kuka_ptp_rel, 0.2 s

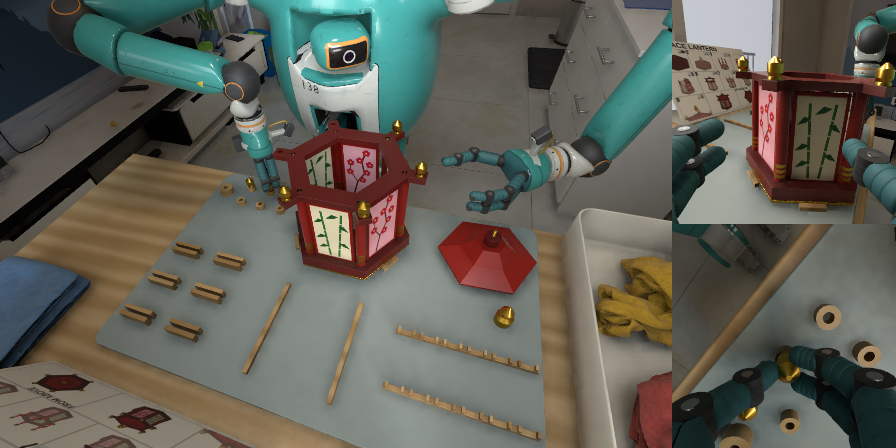R joints 86 53 -91 134 70 -75 57, 289 -118 827, 0 0 -100, 71 71 0, 7, tips 0 -12 145, 12 12 146, -12 12 146. L joints 86 97 -147 115 -131 -73 -89, 302 296 935, 50 -86 0, -86 -50 0, 89, tips 0 54 145, 12 -53 146, -12 -53 147. Torso joints 468. Base. Camera 796 265 1340, -62 -27 -74, -33 94 -7

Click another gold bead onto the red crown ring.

R: PTP_REL {A1 2.58, A2 0.87, A3 0.18, A4 1.25, A5 2.29, A6 0.05, A7 0.47}
R: GRIP(0.0)
R: SET_thumb({thumb_x 0.0, thumb_y 0.9, thumb_z -0.9})
R: SET_index({index_x 0.0, index_y -1.2, index_z -0.8})
L: PTP_REL {A1 0.36, A2 0.45, A3 -0.01, A4 0.24, A5 -0.27, A6 0.17, A7 0.14}
L: GRIP(89.5)
SET_torso({t1 -1.0})
